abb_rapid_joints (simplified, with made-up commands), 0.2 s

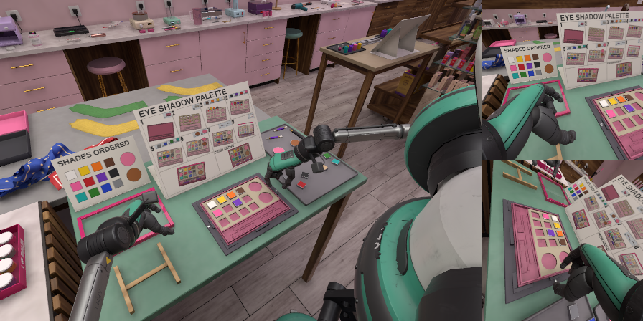R joints -32 67 8 125 54 -43 7, 363 -299 51, 1 1 -100, 91 41 1, 19, tips 15 23 124, 15 70 125, 7 43 74, -10 40 66, -21 39 59. L joints 65 40 -81 84 -90 34 -156, 539 31 107, -20 -53 -82, -94 35 0, 45, tips 15 -6 124, 15 -87 126, 6 -44 74, -10 -40 66, -22 -39 59. Torso joints 380. Base. Camera 171 262 658, 39 -65 -66, -85 -53 3
T_ROB_R: MoveAbsJ [-31.8,66.7,7.8,124.9,53.6,-43.0,7.4], v10, fine, tool0;
T_ROB_R: g_MoveTo 18.6;
T_ROB_R: Set_thumb [14.8,23.2,124.1];
T_ROB_R: Set_index [15.4,70.5,125.4];
T_ROB_R: Set_middle [6.5,43.2,74.2];
T_ROB_R: Set_ring [-9.7,39.9,66.2];
T_ROB_R: Set_little [-21.2,39.3,59.2];
T_ROB_L: MoveAbsJ [65.1,40.3,-80.8,84.5,-89.9,33.6,-155.9], v10, fine, tool0;
T_ROB_L: g_MoveTo 44.6;
T_ROB_L: Set_thumb [15.0,-5.9,124.3];
T_ROB_L: Set_index [15.1,-87.4,125.6];
T_ROB_L: Set_middle [6.2,-43.6,74.2];
T_ROB_L: Set_ring [-9.8,-40.1,65.9];
T_ROB_L: Set_little [-21.6,-39.1,59.4];
Set_torso [380.1];
Set_base [0.0,0.0,0.0];

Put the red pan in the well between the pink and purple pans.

T_ROB_R: MoveAbsJ [-41.1,60.4,17.3,127.9,47.0,-46.2,13.5], v200, fine, tool0;
T_ROB_R: g_MoveTo 19.0;
T_ROB_R: Set_thumb [14.9,23.3,124.1];
T_ROB_R: Set_index [15.3,70.0,125.4];
T_ROB_R: Set_middle [6.5,43.2,74.0];
T_ROB_R: Set_little [-21.0,39.3,59.3];
T_ROB_L: Set_thumb [14.9,-5.9,124.3];
T_ROB_L: Set_index [15.1,-87.8,125.8];
T_ROB_L: Set_middle [6.2,-43.5,74.4];
T_ROB_L: Set_ring [-9.8,-40.1,66.0];
T_ROB_L: Set_little [-21.4,-38.8,58.9];
